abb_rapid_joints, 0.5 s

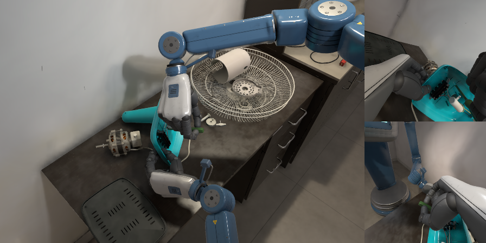R joints 87 21 -100 67 133 -88 -69, 686 -59 923, -34 -19 -92, -47 88 -1, 0, tips 25 51 155, 26 80 157, 9 64 89, -14 61 80, -32 59 72. L joints 9 13 -39 106 -42 -56 147, 763 33 816, 81 -53 -27, -51 -85 15, 1, tips 23 -56 175, 34 -80 177, 9 -76 177, -14 -61 79, -31 -59 73. Torso joints 364. Camera 324 402 1636, 45 -48 -75, -72 -69 2
T_ROB_R: MoveAbsJ [86.9,21.2,-100.2,66.8,133.0,-87.9,-69.4], vmax, fine, tool0;
T_ROB_R: g_MoveTo 0.0;
T_ROB_R: Set_thumb [24.6,51.3,155.3];
T_ROB_R: Set_index [25.9,80.5,157.0];
T_ROB_R: Set_middle [9.3,63.7,89.4];
T_ROB_R: Set_ring [-14.4,60.8,79.8];
T_ROB_R: Set_little [-31.7,59.3,72.5];
T_ROB_L: MoveAbsJ [9.0,13.1,-39.1,105.7,-41.6,-56.2,146.7], vmax, fine, tool0;
T_ROB_L: g_MoveTo 1.2;
T_ROB_L: Set_thumb [23.0,-55.5,175.1];
T_ROB_L: Set_index [33.6,-79.9,177.2];
T_ROB_L: Set_middle [8.7,-76.1,177.2];
T_ROB_L: Set_ring [-13.9,-60.9,79.3];
T_ROB_L: Set_little [-31.5,-59.3,72.5];
Set_torso [364.2];

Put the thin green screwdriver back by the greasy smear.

T_ROB_R: MoveAbsJ [84.3,17.7,-99.2,57.2,137.5,-93.9,-72.6], vmax, fine, tool0;
T_ROB_R: Set_thumb [27.1,70.1,145.8];
T_ROB_R: Set_index [29.4,62.7,145.9];
T_ROB_R: Set_middle [9.3,63.9,90.1];
T_ROB_R: Set_ring [-14.5,61.0,79.6];
T_ROB_R: Set_little [-30.6,59.4,73.1];
T_ROB_L: MoveAbsJ [8.9,13.2,-39.1,105.7,-41.8,-55.8,146.9], vmax, fine, tool0;
T_ROB_L: g_MoveTo 0.0;
T_ROB_L: Set_thumb [20.9,-72.5,169.1];
T_ROB_L: Set_index [30.9,-66.0,171.4];
T_ROB_L: Set_middle [8.2,-70.1,174.2];
T_ROB_L: Set_ring [-14.1,-60.9,79.2];
T_ROB_L: Set_little [-31.5,-59.2,72.7];
